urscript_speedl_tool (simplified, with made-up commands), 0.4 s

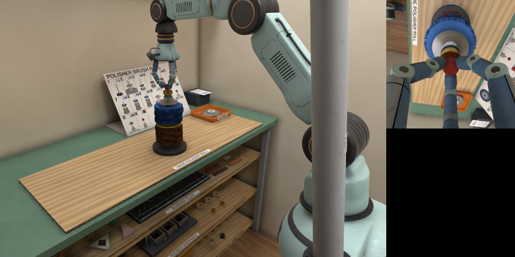R -94 258 1014, 0 100 0, -49 0 87, 16, tips 0 -16 146, 15 8 146, -13 8 146. Base. Camera 535, 0 40 92, 100 0 0

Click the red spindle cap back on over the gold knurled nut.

speedl(in_tool([-0.002, -0.001, 0.024, 0.00, 0.00, 0.00]), a=5)
rq_move(254)
set_thumb([0.000, 0.007, -0.007])
set_index([-0.010, -0.005, -0.008])
set_middle([0.008, -0.007, -0.010])
set_base([0.000, 0.000, 0.000])
